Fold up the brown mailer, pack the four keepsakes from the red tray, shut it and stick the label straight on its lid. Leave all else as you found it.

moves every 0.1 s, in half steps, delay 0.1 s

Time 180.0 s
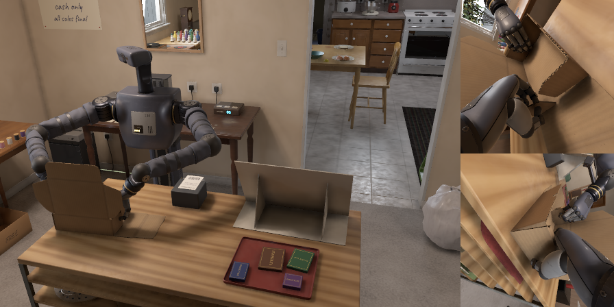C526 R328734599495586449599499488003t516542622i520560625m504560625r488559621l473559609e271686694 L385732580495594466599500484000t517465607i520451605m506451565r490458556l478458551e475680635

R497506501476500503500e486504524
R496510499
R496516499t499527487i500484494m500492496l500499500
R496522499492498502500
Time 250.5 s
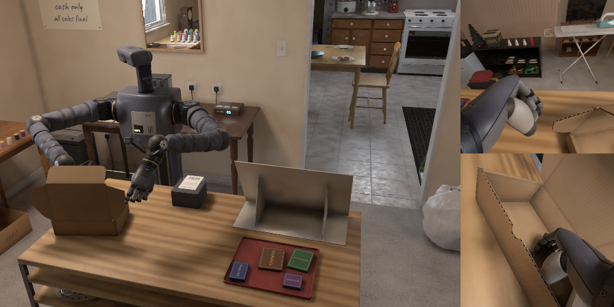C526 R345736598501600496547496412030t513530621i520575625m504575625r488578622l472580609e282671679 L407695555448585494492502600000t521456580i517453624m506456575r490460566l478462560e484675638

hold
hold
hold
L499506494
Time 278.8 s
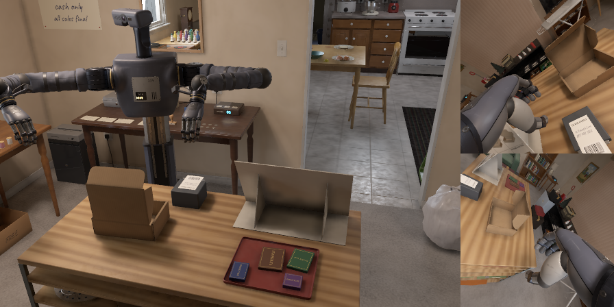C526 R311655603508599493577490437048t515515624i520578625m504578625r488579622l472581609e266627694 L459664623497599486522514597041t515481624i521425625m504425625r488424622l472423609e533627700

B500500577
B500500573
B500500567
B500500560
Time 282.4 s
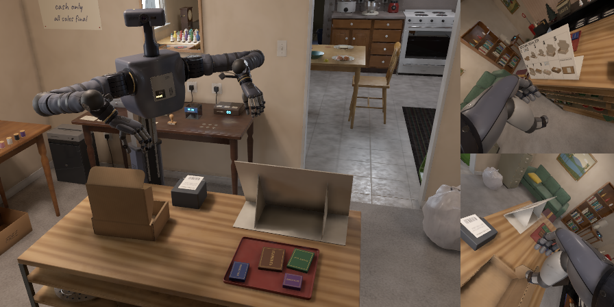C526 R415655579510599500599490497048t515515624i520578625m504578625r488579622l472581609e324627623 L520664686506599487458514589041t515481624i521425625m504425625r488424622l472423609e531627791

B500500511
B500500510
B500500509
B500500508
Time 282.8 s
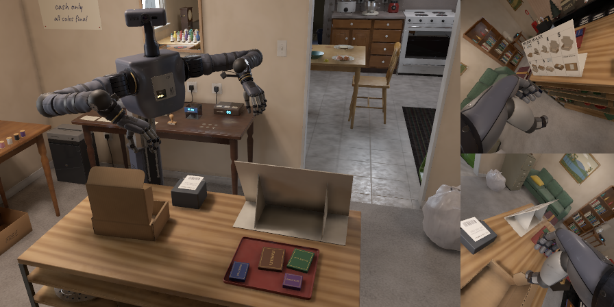C526 R421655580510599500599490501048t515515624i520578625m504578625r488579622l472581609e328627620 L521664690507599487455514588041t515481624i521425625m504425625r488424622l472423609e529627796

B500500506
B500500505
hold
B500500502
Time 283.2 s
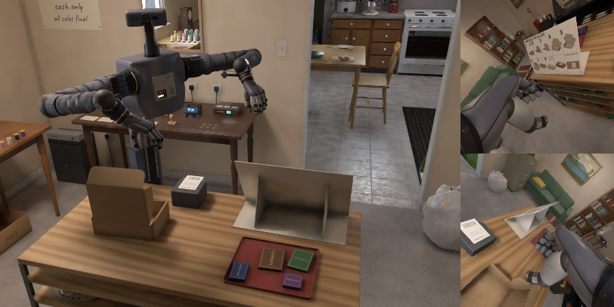C526 R424655581510599500599490503048t515515624i520578625m504578625r488579622l472581609e330627619 L522664692507599488453514587041t515481624i521425625m504425625r488424622l472423609e528627798

hold
hold
hold
hold
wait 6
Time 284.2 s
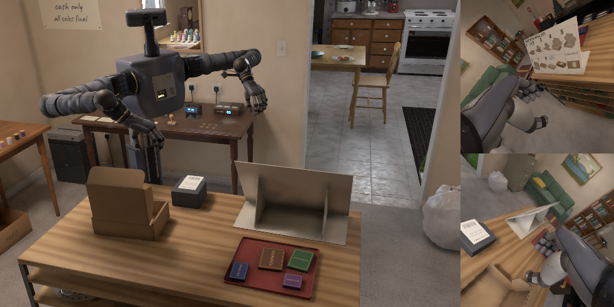C526 R424655581510599500599490503048t515515624i520578625m504578625r488579622l472581609e331627619 L523664693507599488453514587041t515481624i521425625m504425625r488424622l472423609e528627799

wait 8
B498500500
B488500500
B476500500
B469500500
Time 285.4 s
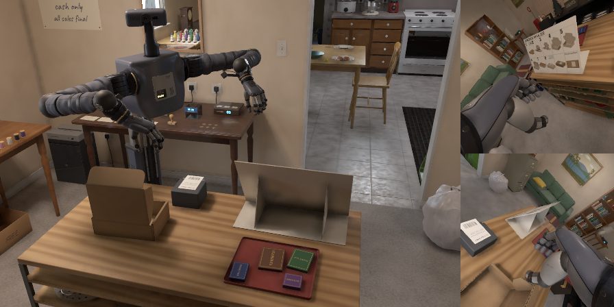C526 R423656582510600501599490503048t515515624i520578625m504578625r488579622l472581609e329627620 L521665694507599488452514587041t515481624i521425625m504425625r488424622l472423609e526627800

B475500500
B488500502
B498500510
B501500525
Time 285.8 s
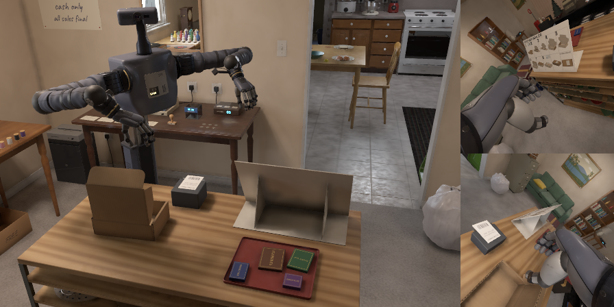C526 R414654591511599499599489503048t515515624i520578625m504578625r488579622l472581609e322627627 L512663703508599487452515587041t515481624i521425625m504425625r488424622l472423609e519627807

R516508491 L513508492 B501500542
R503496507 B501500556
L494494516 B500500565
R496494509 B500500570
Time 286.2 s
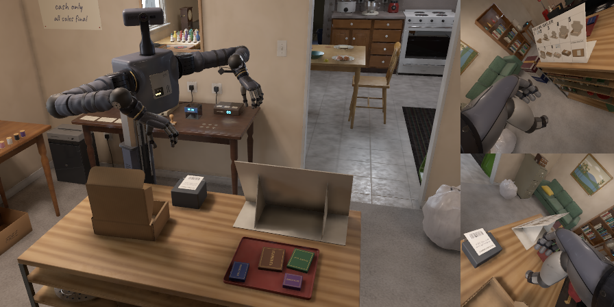C526 R439656593510599502598490517048t515515624i520578625m504578625r488579622l472581609e337627619 L520664718508599489441514580041t515481624i521425625m504425625r488424622l472423609e513627820

B500500572
L503502495 B500500570
B500500563
B500500553
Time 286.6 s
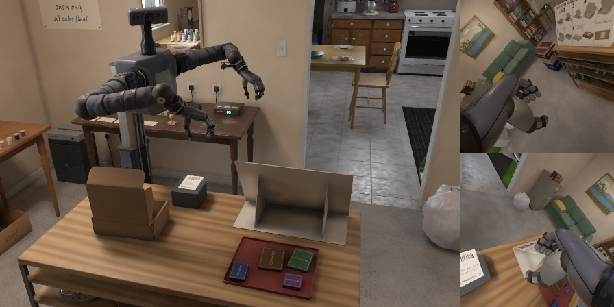C526 R470656607510599504592490537048t515515624i520578625m504578625r488579622l472581609e366627611 L524664746511599491426514566041t515481624i521425625m504425625r488424622l472423609e495627845

B500500541
L496498499 B500500526
R498500496 L499500494 B500500510
R497502493 L501500491
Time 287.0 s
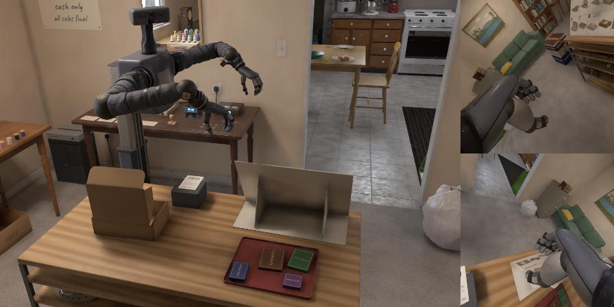C526 R485655617509599504588490546048t515515624i520578625m504578625r488579622l472581609e384627609 L524664761512599492419514557041t515481624i521425625m504425625r488424622l472423609e482627858

hold
hold
hold
R501498503
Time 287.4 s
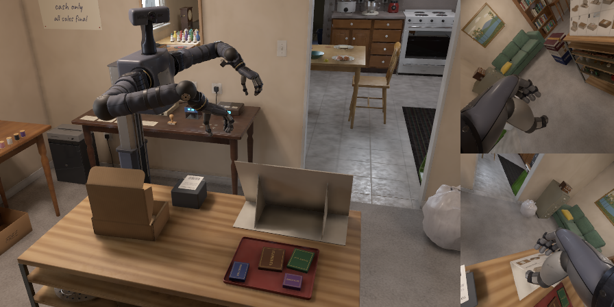C526 R484656616509599505588490546048t515515624i520578625m504578625r488579622l472581609e383627609 L524664760512599492419514558041t515481624i521425625m504425625r488424622l472423609e482627857

hold
hold
hold
hold
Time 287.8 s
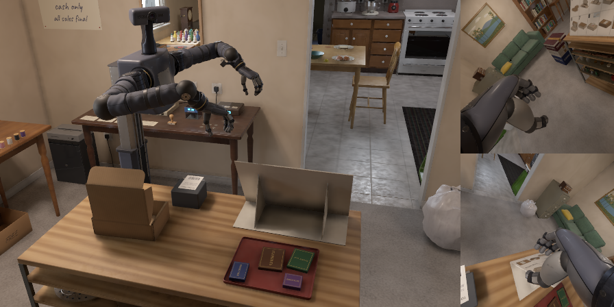C526 R484655616509599505588490546048t515515624i520578625m504578625r488579622l472581609e383627609 L524664760512599492419514558041t515481624i521425625m504425625r488424622l472423609e482627857

hold
B504500500
B510500500
B517500501
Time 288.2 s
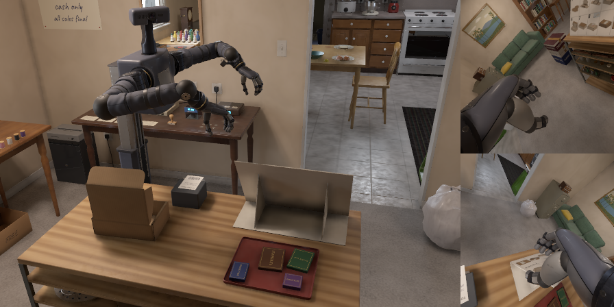C526 R485655616510599505588489546048t515515624i520578625m504578625r488579622l472581609e384627609 L524664760512599492419514558041t515481624i521425625m504425625r488424622l472423609e483627857

B523500501
B530500501
B537500502
B542500502
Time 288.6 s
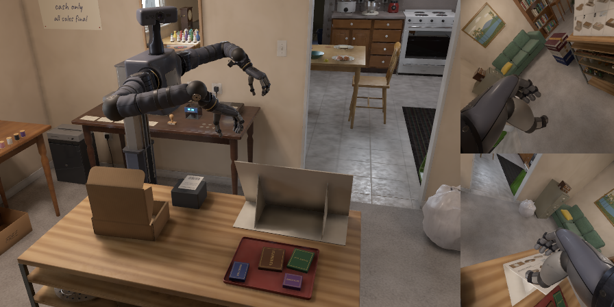C526 R496655613510599505588489546048t515515624i520578625m504578625r488579622l472581609e393627606 L535664757512599492419514557041t515481624i521425625m504425625r488424622l472423609e492627854

B547500502
B553500502
B558500502
B562500503
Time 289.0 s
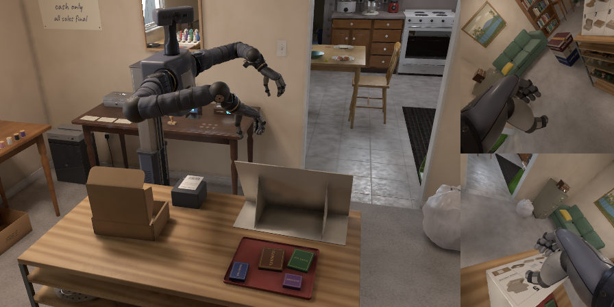C526 R516655607510599505588489547048t515515624i520578625m504578625r488579622l472581609e413627600 L555664751512599492419514557041t515481624i521425625m504425625r488424622l472423609e510627849

B565500503
B568500503
B570500503
B572500503
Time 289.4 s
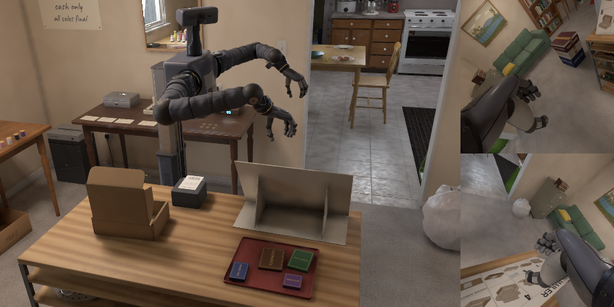C526 R545655599509599505587490547048t515515624i520578625m504578625r488579622l472581609e440627592 L582664744512599492419514556041t515481624i521425625m504425625r488424622l472423609e536627842

B574500503
B575500503
B574500503
B573501503
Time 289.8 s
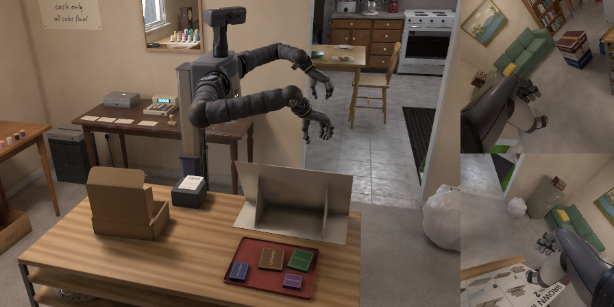C526 R576655591509599505587490548048t515515624i520578625m504578625r488579622l472581609e471627583 L612664736512599492418514556041t515481624i521425625m504425625r488424622l472423609e565627833

B572501503
B570500502
B567500500
B564500502
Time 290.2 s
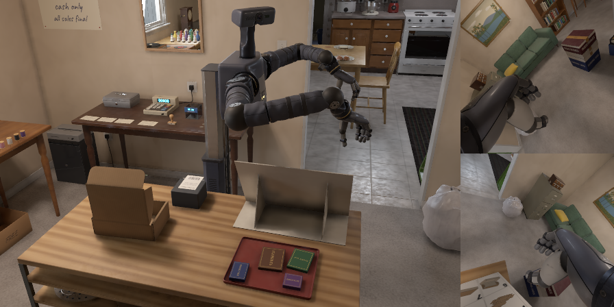C526 R607655584509599505587490549048t515515624i520578625m504578625r488579622l472581609e503627575 L642664729512599492418514555041t515481624i521425625m504425625r488424622l472423609e594627826

B561500503
B556500502
B551500502
B546500502
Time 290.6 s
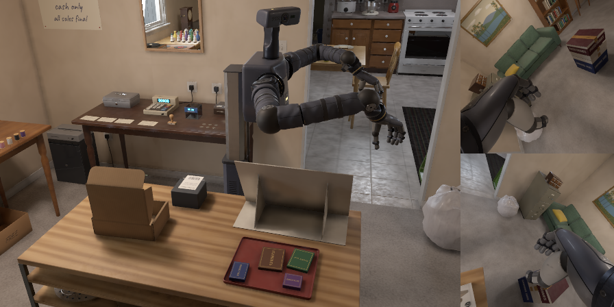C526 R632656577509599505586490549048t515515624i520578625m504578625r488579622l472581609e528627568 L666664722512599492417514554041t515481624i521425625m504425625r488424622l472423609e618627819

B541500502
B535500502
B529500501
B522500501
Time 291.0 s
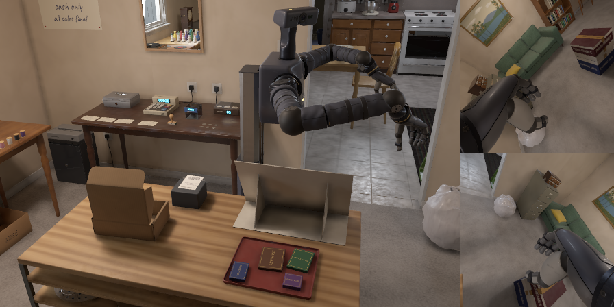C526 R649656574509599505586490550048t515515624i520578625m504578625r488579622l472581609e547627563 L682664719512599492417514554041t515481624i521425625m504425625r488424622l472423609e635627815

B515500500
B508500500
B503500498
B500500490
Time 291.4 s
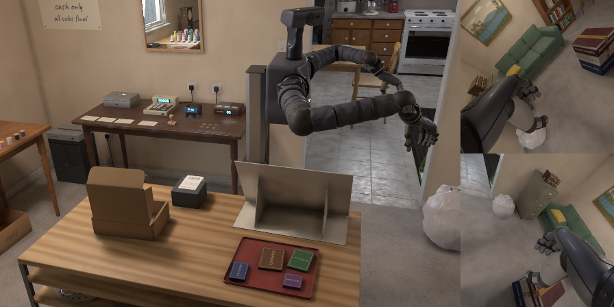C526 R655656572509599505586490550048t515515624i520578625m504578625r488579622l472581609e554627561 L688664718512599492417514554041t515481624i521425625m504425625r488424622l472423609e642627813

B499500479
R497500498 L499500497 B499500466
B500500456
B500500446
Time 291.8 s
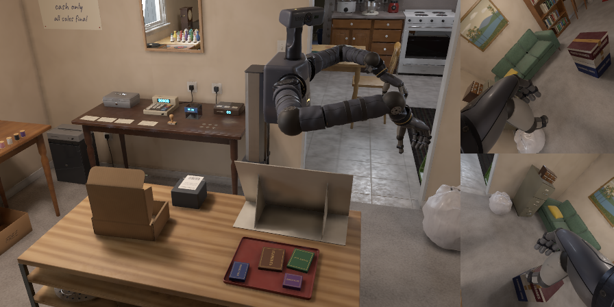C526 R644655566509599504589490544048t515515624i520578625m504578625r488579622l472581609e546627561 L688664708511599491421514560041t515481624i521425625m504425625r488424622l472423609e647627808

R499500497 L499500497 B500500438
R498500499 L498498499 B500500431
L498498499 B500500426
R497500501 B500500423
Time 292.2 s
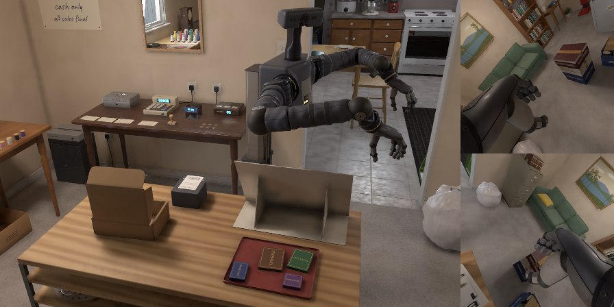C526 R617655551510599503596490526048t515515624i520578625m504578625r488579622l472581609e521627565 L687664683510599490434514574041t515481624i521425625m504425625r488424622l472423609e665627790

B500500421
B500500420
B500500422
B500500426
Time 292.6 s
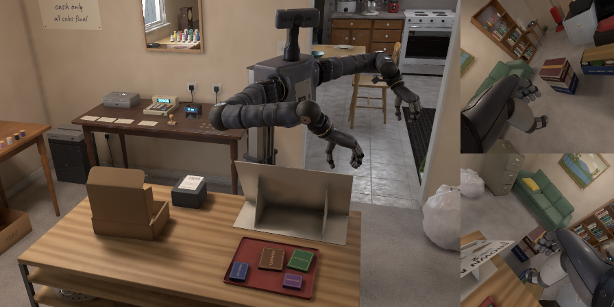C526 R579656540510599500599490503048t515515624i520578625m504578625r488579622l472581609e490627577 L678664652507599488453514587041t515481624i521425625m504425625r488424622l472423609e682627761

B500500431
B500500438
B500500447
B500500457
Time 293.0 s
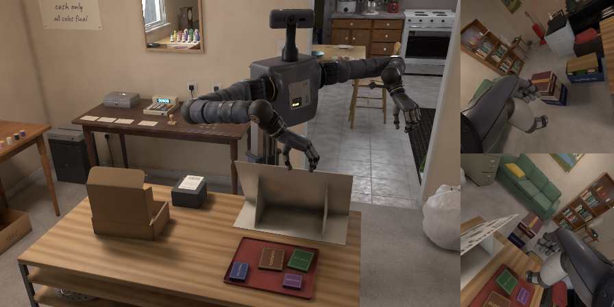C526 R547656539510599498598489483048t515515624i520578625m504578625r488579622l472581609e465627593 L666664628504599487471514595041t515481624i521425625m504425625r488424622l472423609e692627734

B500500467
R504498501 L502500504 B500500478
B500500489
R504500501 L503500502
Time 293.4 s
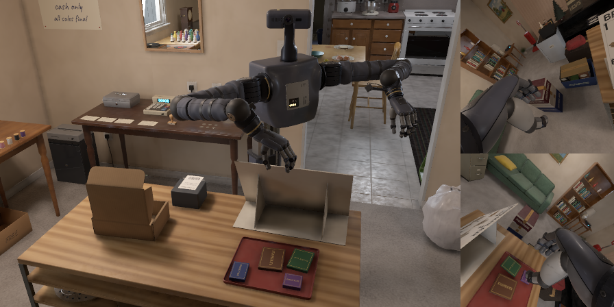C526 R533655540510599497596489475048t515515624i520578625m504578625r488579622l472581609e454627603 L659664619503599486479514597041t515481624i521425625m504425625r488424622l472423609e694627719

hold
R502500501
hold
hold
R498542496501500503500t500493500i501507500m500507500r500506500l500507500
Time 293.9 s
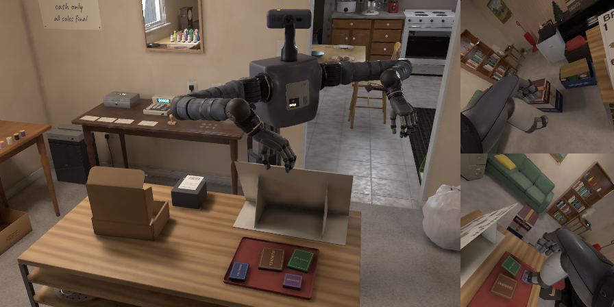C526 R533655540510599497596490474048t515515624i520578625m504578625r488579622l472581609e454627603 L659664619503599486479514597041t515481624i521425625m504425625r488424622l472423609e694627719

R497586493t500485500i501515500m500515500r500515500l500514498
R496608492502498504500t500479500i500520501m500520500r500520500l500517495
R495608489i500514500r500514499
R495610489499498504500
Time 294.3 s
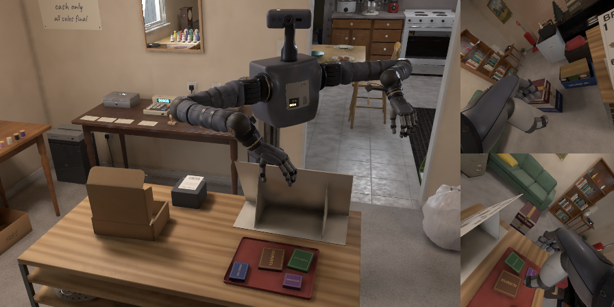C526 R532670539508600498596492475078t515501625i521594626m504593626r488594622l472595607e454629603 L659664619503599486479514597041t515481624i521425625m504425625r488424622l472423609e694627719

R495608489499498504500r500502500
R497606491501498506500m500501500
R497606491e521518480
R494606491501500503500e523520479
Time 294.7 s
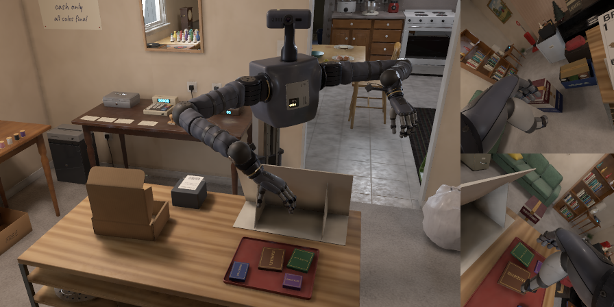C526 R531693537505600499597495477092t515493624i521600625m504600626r488601622l472600604e456633600 L659664619503599486479514597041t515481624i521425625m504425625r488424622l472423609e694627719

R492606490499500504500e527526477
R492606490499498504500e530530477
R494596491499498504500
R497558493
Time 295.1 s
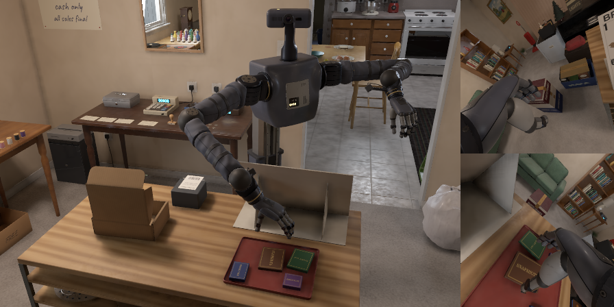C526 R530716534502600500597498477092t515493624i521600625m504600626r488601622l472600604e462638596 L659664619503599486479514597041t515481624i521425625m504425625r488424622l472423609e694627719

R501520498
hold
hold
hold
